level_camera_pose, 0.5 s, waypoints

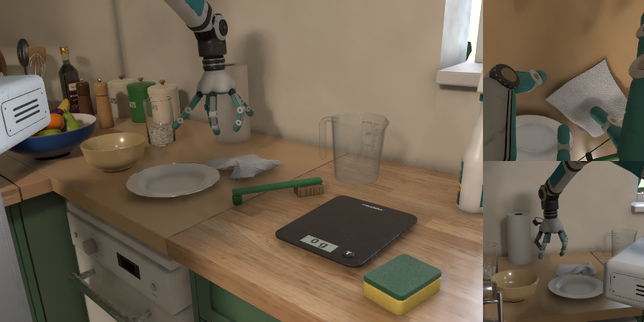R -73 295 1157, 3 100 -6, 46 -7 -89, 76, tips 0 -46 146, 113 -37 129, 28 37 147, -27 38 147, -113 -37 129. Camera 390, -2 32 95, 100 5 0
R482574539503600494546493411076t500500500i500500500m500500500r500500500l500500500

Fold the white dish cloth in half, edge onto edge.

R483592536501600493546493412076i499500501l500501500
